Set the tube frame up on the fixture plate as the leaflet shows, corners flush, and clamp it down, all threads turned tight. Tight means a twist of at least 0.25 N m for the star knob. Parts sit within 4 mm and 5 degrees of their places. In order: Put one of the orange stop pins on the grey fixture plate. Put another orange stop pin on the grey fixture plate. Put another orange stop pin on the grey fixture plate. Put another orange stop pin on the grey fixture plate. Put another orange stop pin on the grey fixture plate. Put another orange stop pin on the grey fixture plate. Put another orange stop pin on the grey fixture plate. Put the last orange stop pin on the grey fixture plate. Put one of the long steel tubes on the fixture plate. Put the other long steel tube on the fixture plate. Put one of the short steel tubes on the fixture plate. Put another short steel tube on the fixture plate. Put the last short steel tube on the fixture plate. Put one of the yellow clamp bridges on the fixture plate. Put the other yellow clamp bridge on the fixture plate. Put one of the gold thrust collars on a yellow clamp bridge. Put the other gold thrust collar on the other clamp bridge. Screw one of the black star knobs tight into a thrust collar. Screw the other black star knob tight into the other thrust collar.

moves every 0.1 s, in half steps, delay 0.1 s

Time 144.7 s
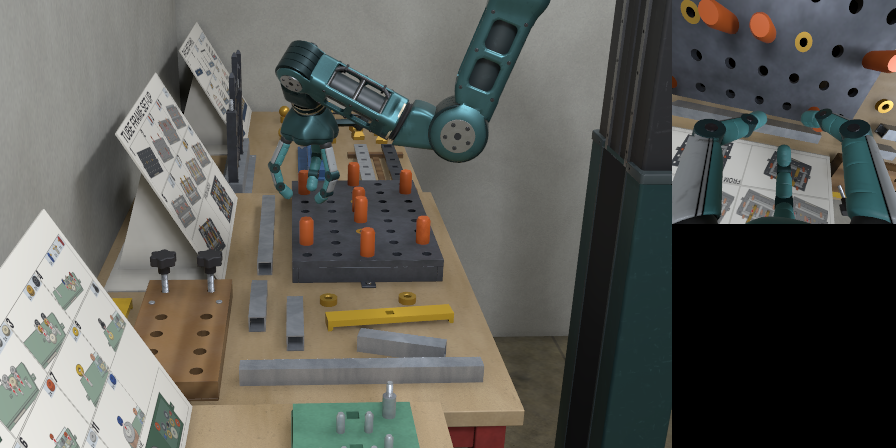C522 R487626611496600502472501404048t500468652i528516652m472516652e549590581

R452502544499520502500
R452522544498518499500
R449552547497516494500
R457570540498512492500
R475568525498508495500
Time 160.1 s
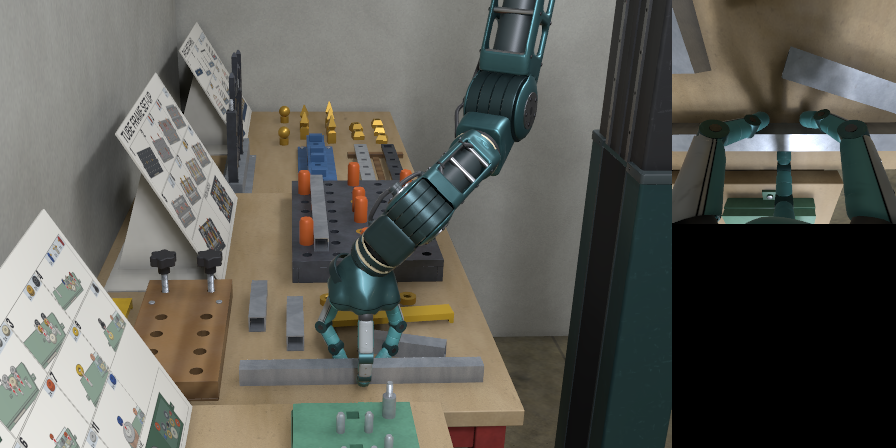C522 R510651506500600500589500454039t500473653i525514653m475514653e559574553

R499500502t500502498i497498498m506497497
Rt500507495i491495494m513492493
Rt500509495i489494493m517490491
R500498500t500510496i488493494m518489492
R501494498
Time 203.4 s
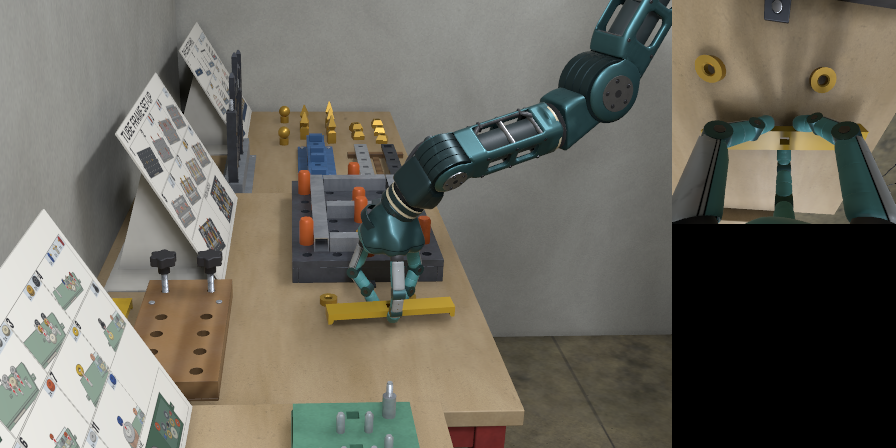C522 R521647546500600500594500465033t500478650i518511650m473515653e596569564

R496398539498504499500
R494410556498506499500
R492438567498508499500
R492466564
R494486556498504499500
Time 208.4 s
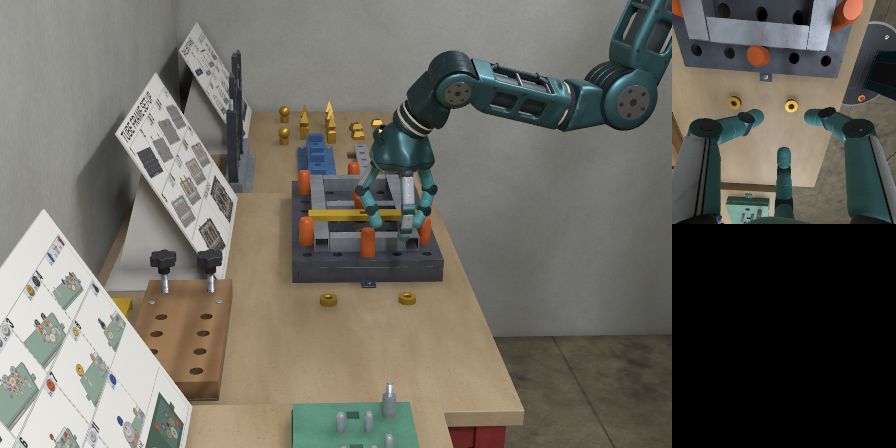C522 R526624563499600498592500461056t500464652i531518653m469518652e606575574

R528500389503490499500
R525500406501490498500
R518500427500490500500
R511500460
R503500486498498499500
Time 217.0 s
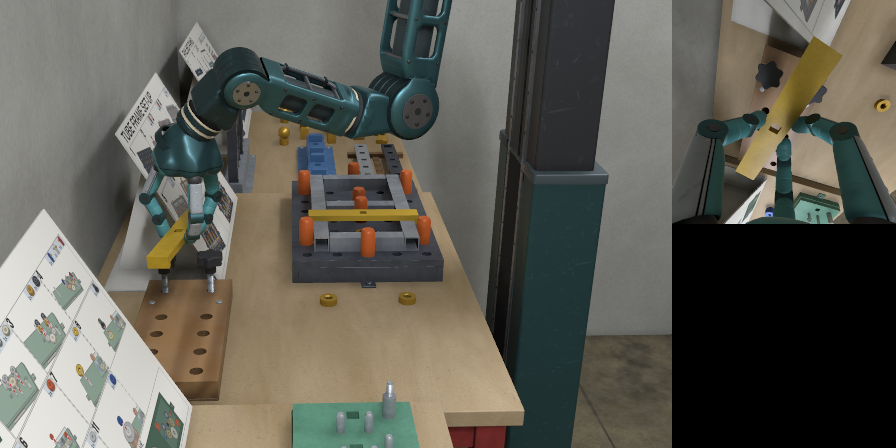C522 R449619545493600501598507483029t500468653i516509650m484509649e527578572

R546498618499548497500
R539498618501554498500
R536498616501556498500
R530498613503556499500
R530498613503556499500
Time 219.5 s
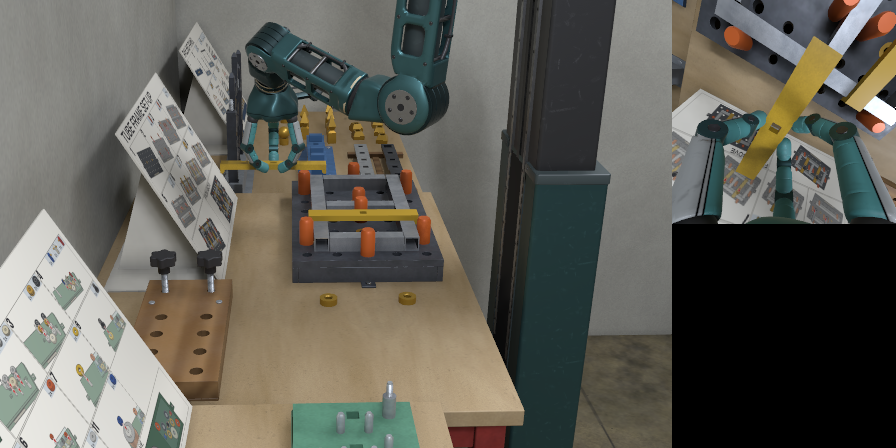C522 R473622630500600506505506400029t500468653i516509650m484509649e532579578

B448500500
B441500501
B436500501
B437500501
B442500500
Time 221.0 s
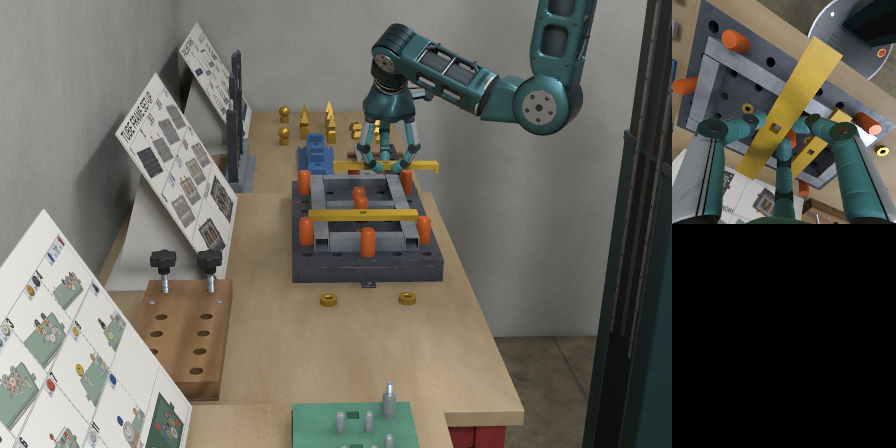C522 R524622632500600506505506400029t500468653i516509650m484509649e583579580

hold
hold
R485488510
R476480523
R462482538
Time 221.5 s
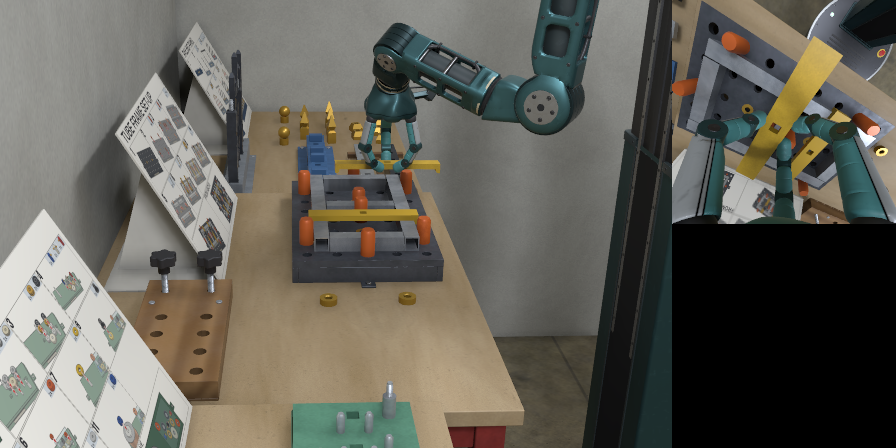C522 R524621633500600506505506400029t500468653i516509650m484509649e582579580

R455492544
R458498538
R469502526
R478518520
R481536517
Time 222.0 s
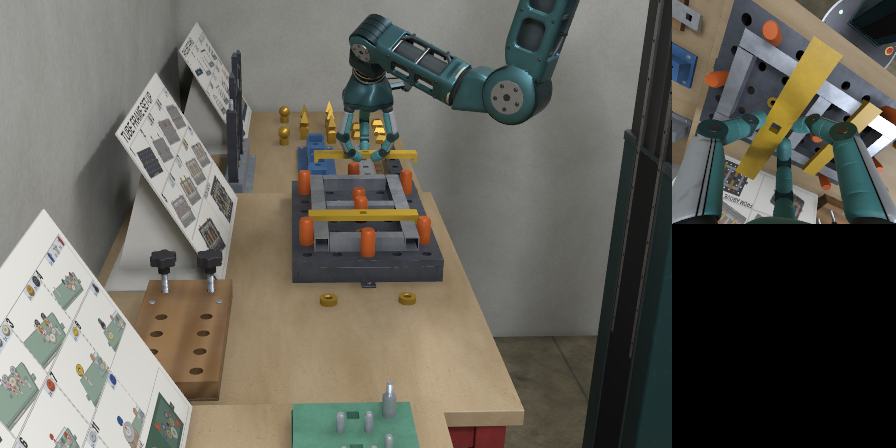C522 R514620642500600506505506400029t500468653i516509650m484509649e571577587

R489546512
R494544506
R497528501
hold
hold
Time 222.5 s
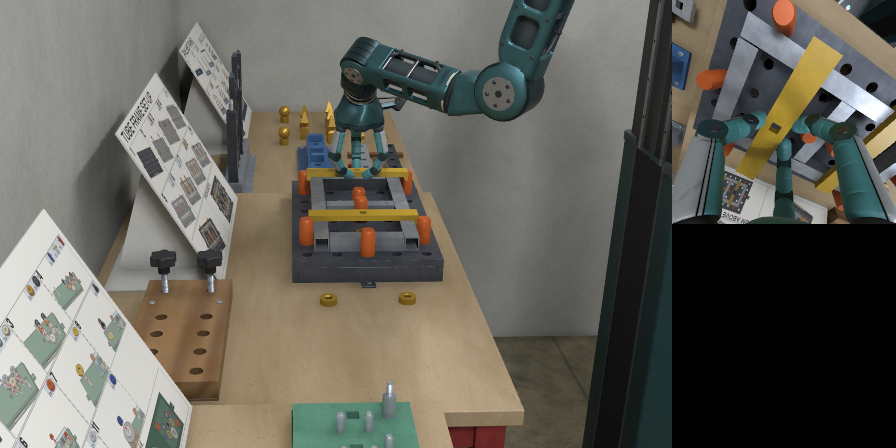C522 R511630645500600506505506400029t500468653i516509650m484509649e569576589

hold
R503496499
hold
hold
R502496501
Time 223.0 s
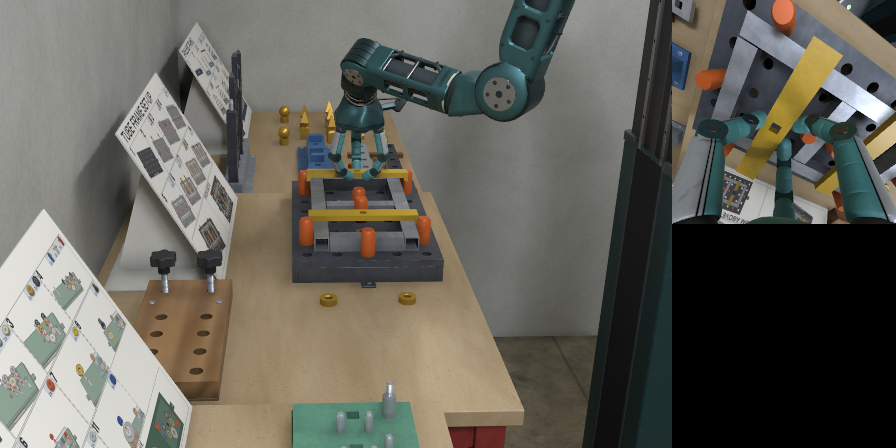C522 R511630645500600506505506400029t500468653i516509650m484509649e569576589

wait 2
R501496498
hold
R499506497504500500500
R501522494512500500500
R502532492513500501500
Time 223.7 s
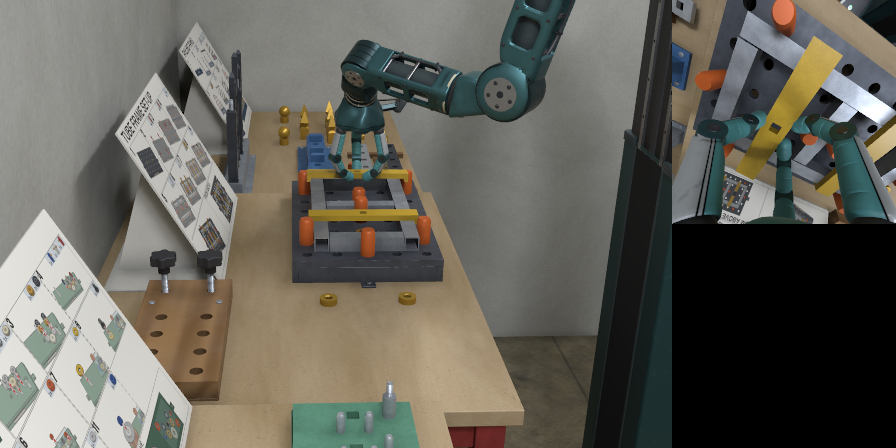C522 R511631645500600508505508400029t500468653i516509650m484509649e569576589

R501530494509500500500
R501520498
R500508500
hold
hold
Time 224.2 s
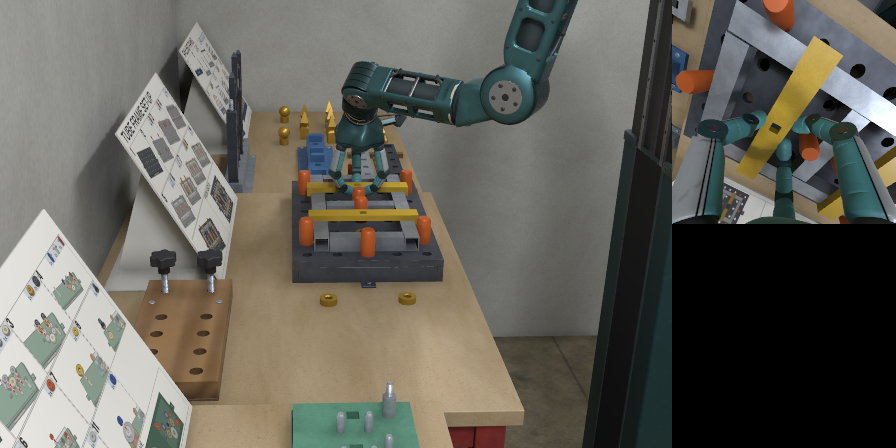C522 R512637644500599513505513401029t500468653i516509650m484509649e570577587

R501502498i489494494
Rt500514495i495497497m505497497
R500500500t500504498i506504501m494504502
Rt500497499i514508503m486508503
R502498501t500496499i515509503m485509503
R501490498t500496499i513508502m486508502
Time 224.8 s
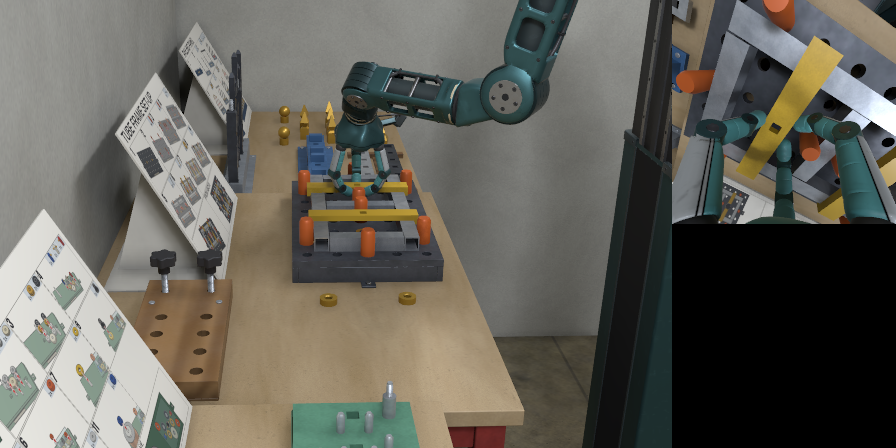C522 R511637644500599514505514401037t500467653i521512650m479512651e570577587

R502470497t500498500i505503501m494503501
R503450490m499501500
R508446461
R514454430497498501500
R518470418496498500500
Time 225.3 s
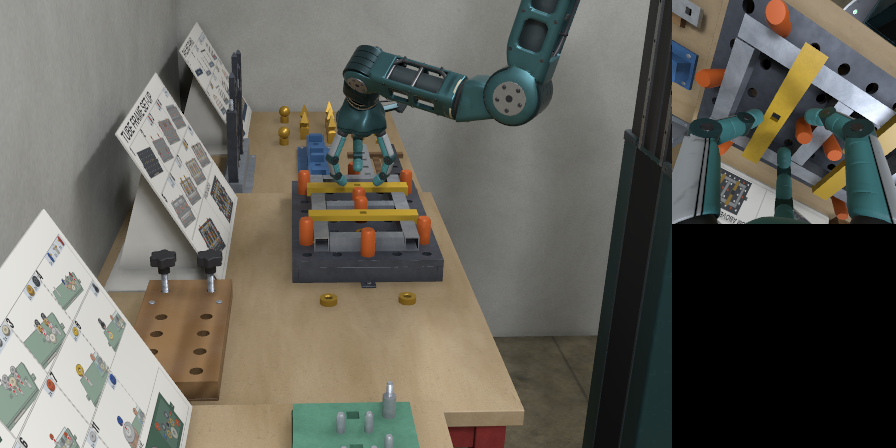C522 R512629641499599514505514401057t500464652i532518653m468518652e572577585

R518484423
R516496431497500498500
R514500434496498500500
R515502419494498499500
R521500397492498498500
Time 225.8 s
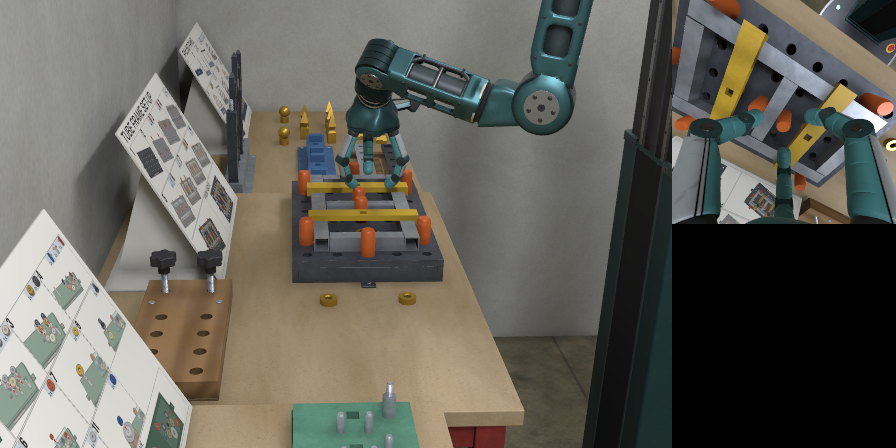C522 R517625622499599511506511401056t500464652i532518653m468518652e581579579

R524500383492496498500
R527500378491492500500
R527500378491488500500
R526502379492482498500
R525510381492476498500
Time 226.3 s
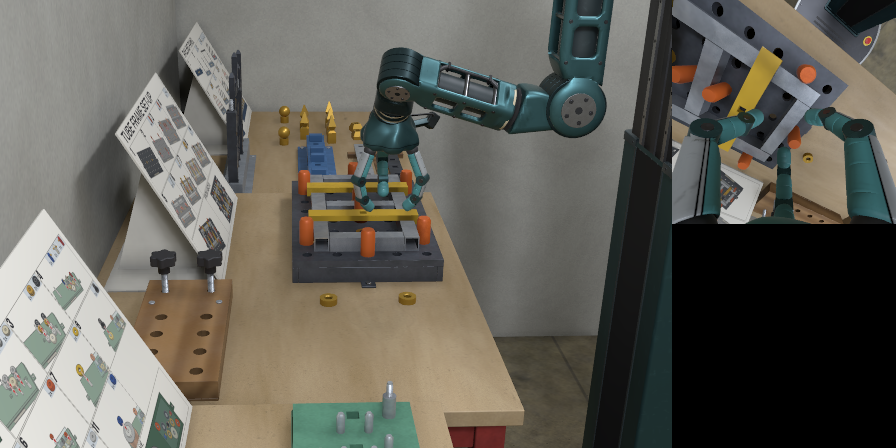C522 R523624592499600505512506401056t500464652i532518653m468518652e590579578

R524520383492470498500
R524546396492470498500
R517570416494474499500
R511576449496482500500
R505564475
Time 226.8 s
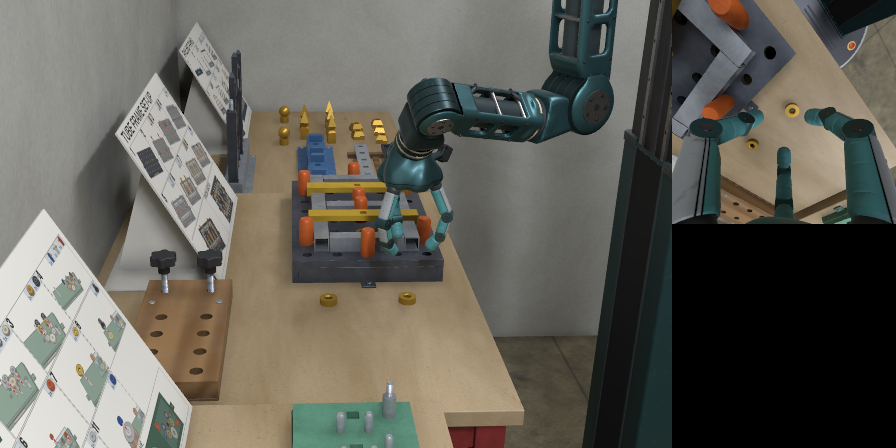C522 R529633565500600501535501406056t500464652i532518653m468518652e593579581

R501536494
R498512499
hold
hold
hold
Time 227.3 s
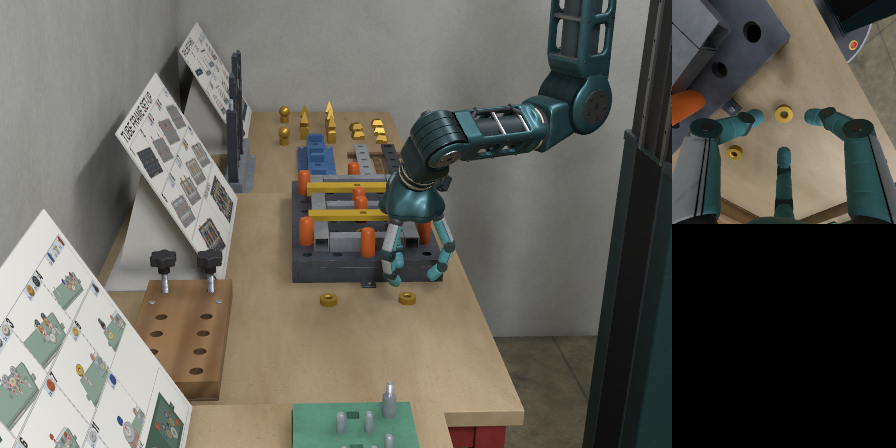C522 R530642562500600500538500408056t500464652i532518653m468518652e592579581

hold
hold
R498502499
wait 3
R502518501t500505500i495497500m504498500
R503536504500498500500
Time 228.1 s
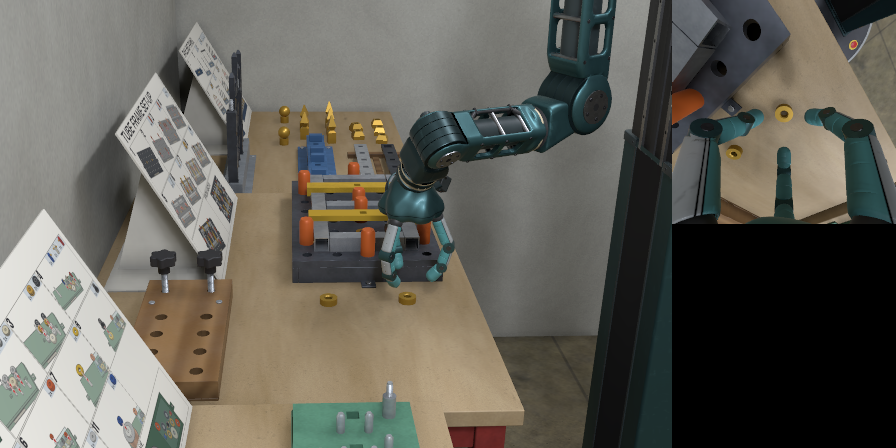C522 R530642562500600500538500408056t500464652i532518653m468518652e592579581

R503548504t500505500i495497500m504498500
R502546501t500501500i498499499m501500500
R500530500t500505498i493496497m507496498
Rt500502500i499499500m502499500
R500500500t500503499i496498499m503498499
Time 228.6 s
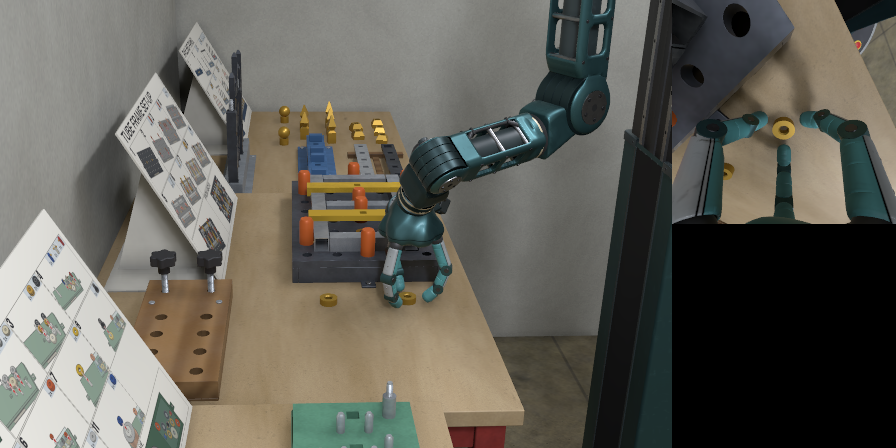C522 R530652562500600500539500408044t500470652i525515652m473516652e591579580

Rt500506498i492495497m508496497
Rt500501501i499500501m501499501
Rt500505502i497498502m504498502
R500502500t500508502i495497502m506496502
Rt500501500i498499500m502499500
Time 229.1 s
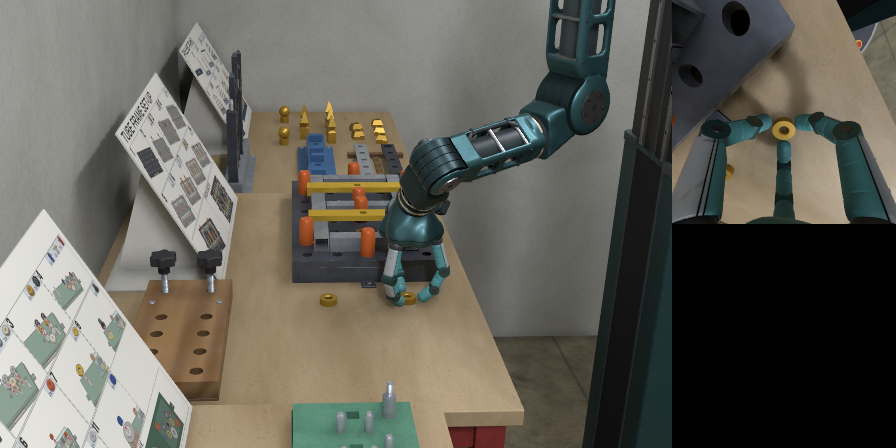C522 R530652562500600500539500408033t500475652i521512652m478513652e591579580

R500500500t500505498i492495497m508495497
Rt500508496i488493494m511494494
R500500500t500510496i487492494m513493494
hold
R500494500
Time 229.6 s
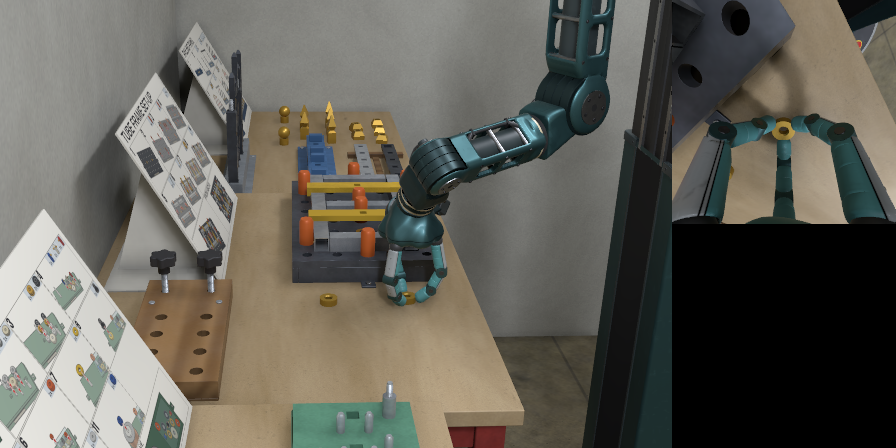C522 R530652562500600500539500408022t500480652i516509652m483510652e591579580

R500470500
R498440503
R495410513500504500500
R490396531500508500500
R480414560500510500500
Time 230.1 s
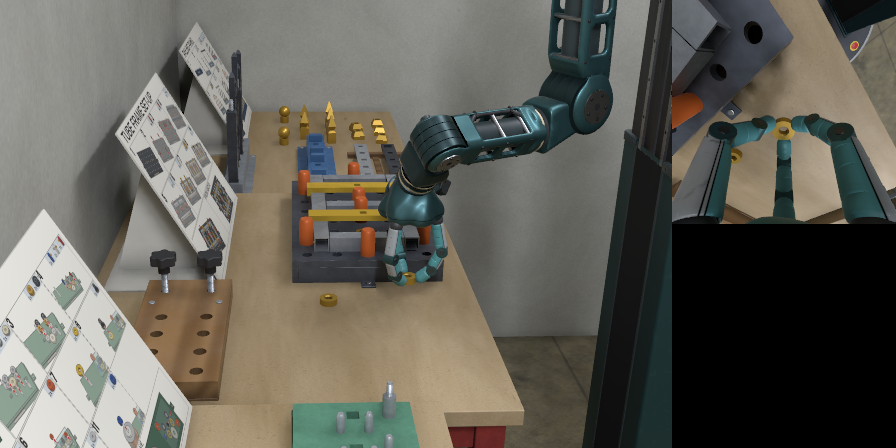C522 R529641563500600500538500408022t500480652i516509652m483510652e593579581

R469442588501510498500
R462472609501504498500
R459490619502496501500
R459500619502490501500
R461500611502490501500
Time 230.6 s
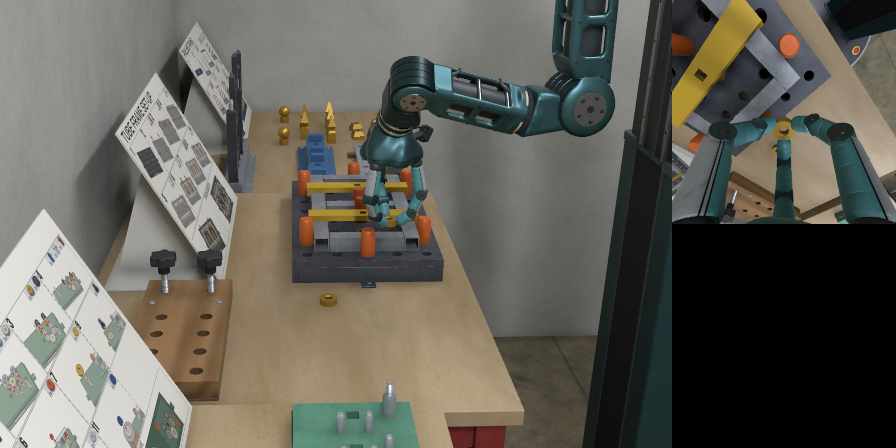C522 R522627586501600499534499406022t500480652i516509652m483510652e592579578

R469500588502492501500
R477502565
R481514551
R484522541
R491516525
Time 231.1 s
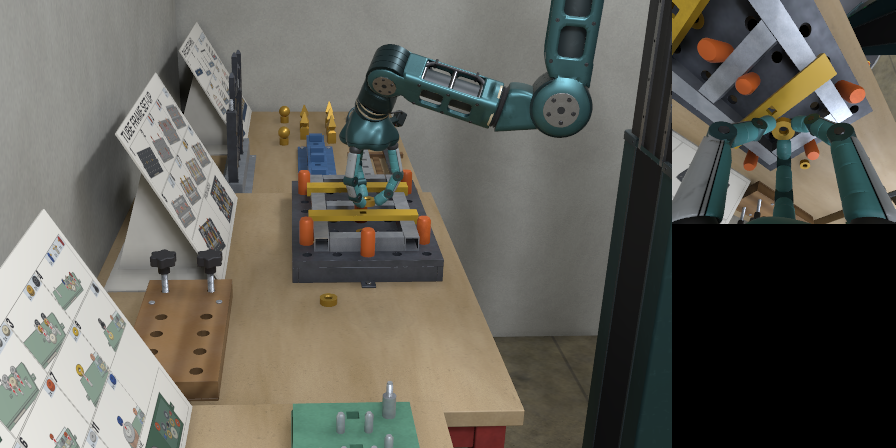C522 R515628606500600499539499408022t500480652i516509652m483510652e585579578

R497506510
hold
hold
R502510501503500499500
R502520501
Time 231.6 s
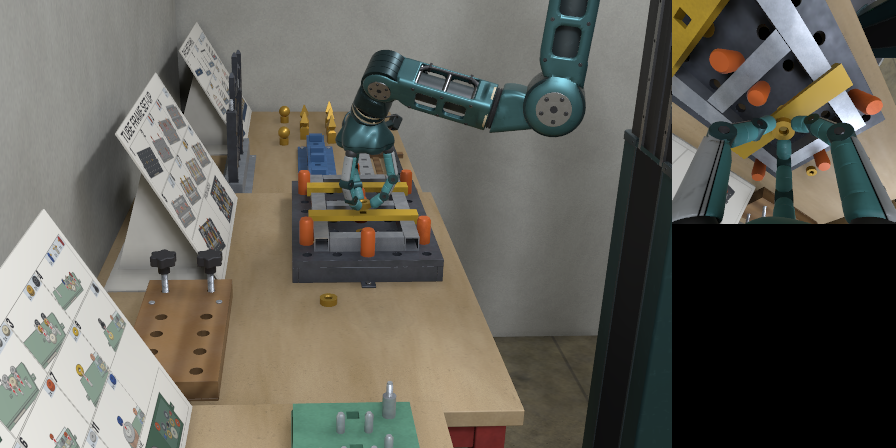C522 R513631610500600500539500408022t500480652i516509652m483510652e584579578

R503518499
hold
R500500500
hold
Rt500506497i491495495m508495496
R500502500t500502499i497498499m503498499
Rt500499500i501500500m499500500
R500502500t500499500i501501500m499501500
R500500500t500498500i502501500m498501500
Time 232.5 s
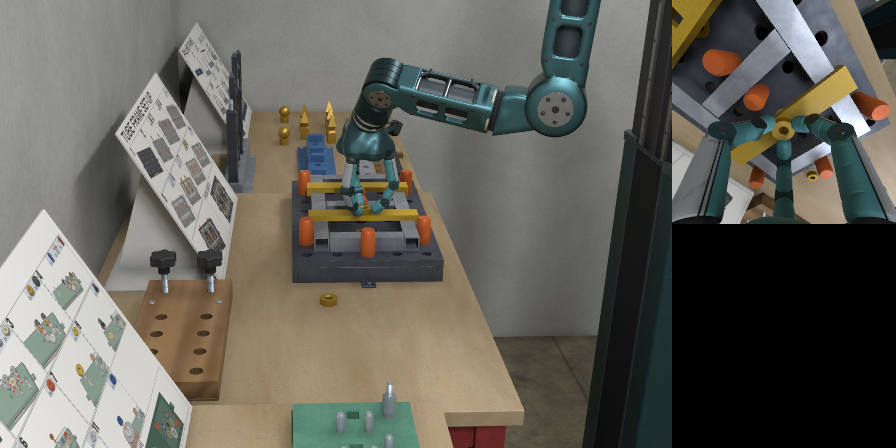C522 R514633610500600501539500408024t500479652i517510652m482510652e584579578

R500498500t500498500i502501500m498501500
R498492499t500494500i506504500m495503500
R498474492t500494500i507504500m494503500
R495458481500498500500
R487462458500496500500m497502501
R481476436500494500500
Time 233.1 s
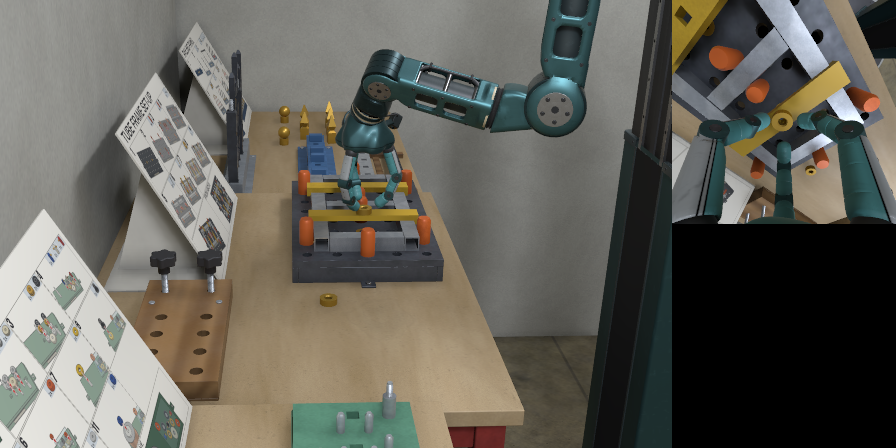C522 R513630609501600501539500408038t500472652i523513652m477513652e584579578

R479490431
R479498431
R474500416498502499500
R469500396497506501500
R465502382499508502500
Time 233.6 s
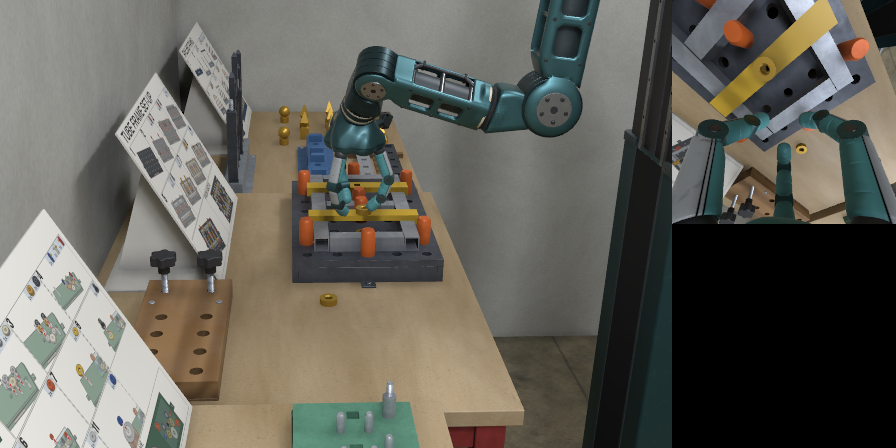C522 R508626591501600501542501409042t500471652i525514652m475515653e580579577

R465510379500506500500
R467538392498502499500
R474566416
R485578453
R495568481497498501500
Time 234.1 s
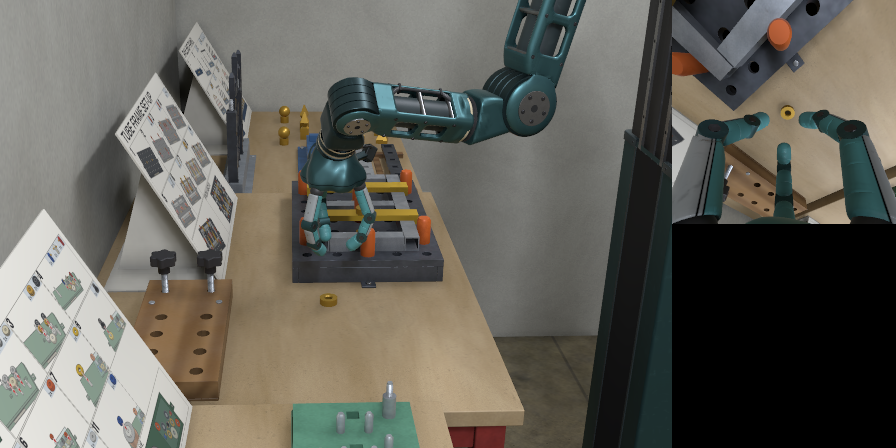C522 R499633563500600501538501407042t500471652i525514652m475515653e568576570

R502540497
hold
hold
R499500502
R497504501
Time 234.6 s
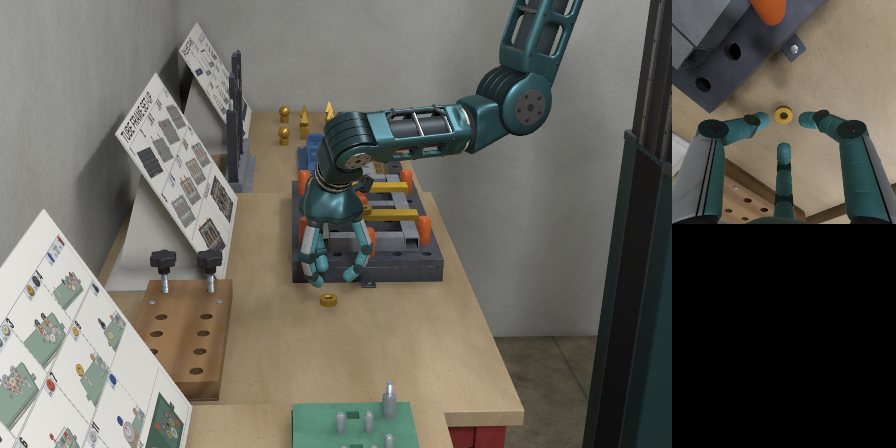C522 R499642560500600500539500408042t500471652i525514652m475515653e566576569

R498520499
R500538500
R500546500
R499542502
R500526500
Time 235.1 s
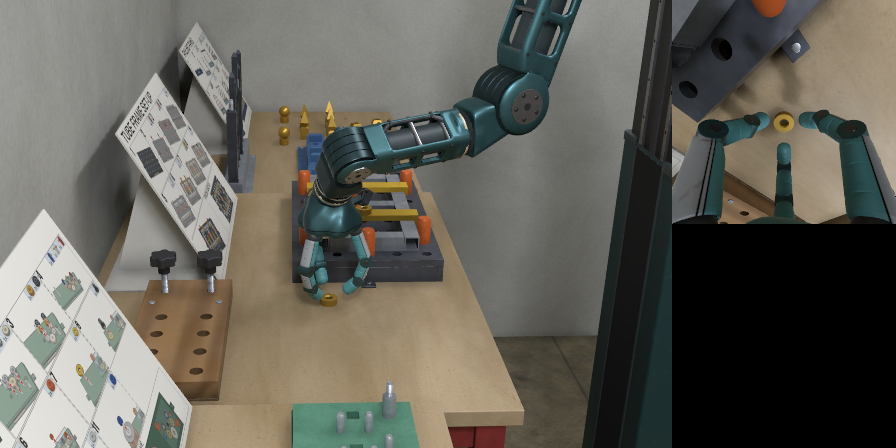C522 R499649560500600500539500408042t500471652i525514652m475515653e565575568

hold
hold
hold
R500502500t500504501i496498501m505497500
Rt500510501i491495501m510494500
Rt500511500i490494500m510494500
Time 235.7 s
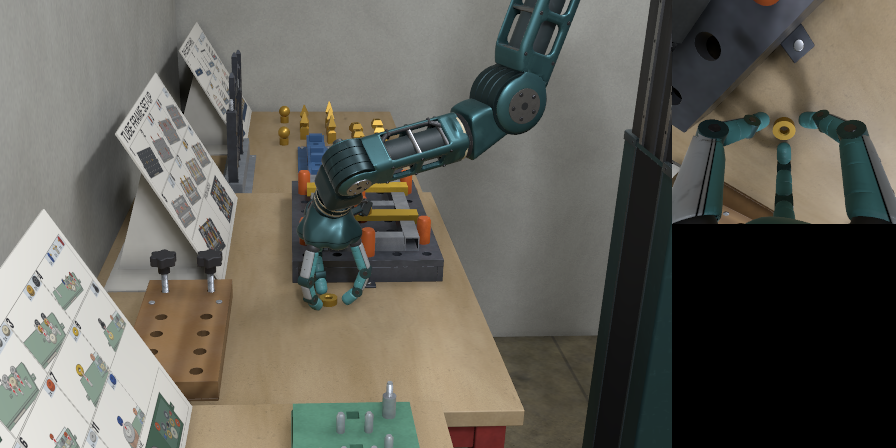C522 R499652560500600500539500408040t500472652i525514652m475514653e564575568

Rt500503499i496498499m504498499
R499502502t500506497i492496496m508496496
Rt500509496i489493494m512493494
Rt500510496i488493494m512493494
R500494500
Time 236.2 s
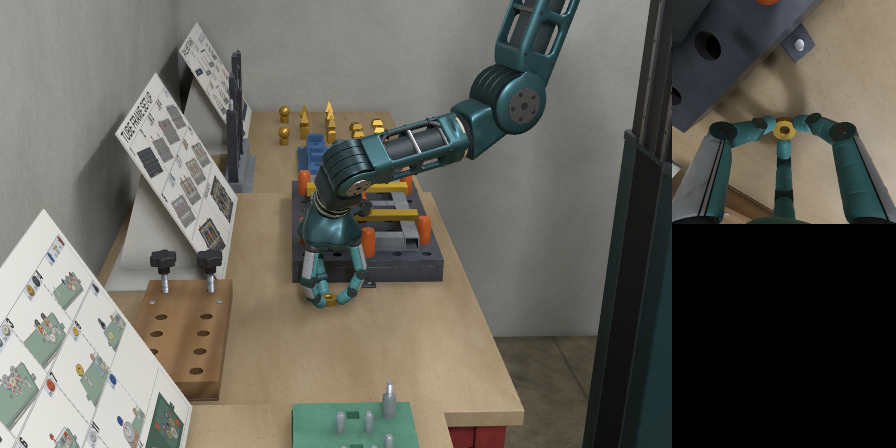C522 R498652560500600500539500408023t500480652i518510652m483510652e564575568

R500470500
R501440503
R502410517500502500500
R505394537500506500500
R511402566500508500500
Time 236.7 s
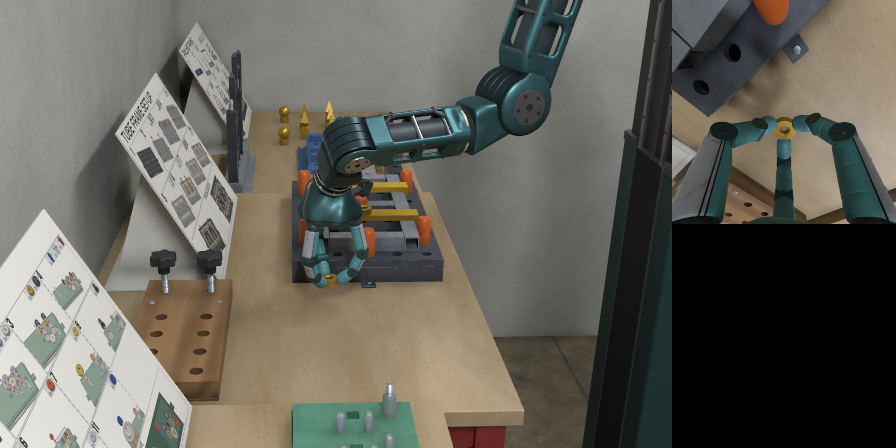C522 R499641561500600500538500408022t500481652i517510652m483510652e567576569

R514424593501508498500
R518456615
R517480624
R520496628
R519498630502496501500
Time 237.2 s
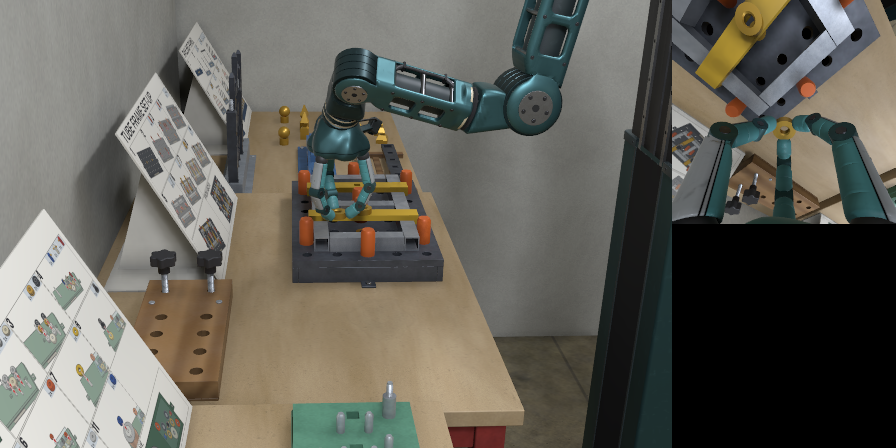C522 R502624586500600500534500406022t500481652i517510652m484510652e573578576

R519500630502494501500
R520500628502494501500
R518502627502494501500
R518502620502494501500
R515500600
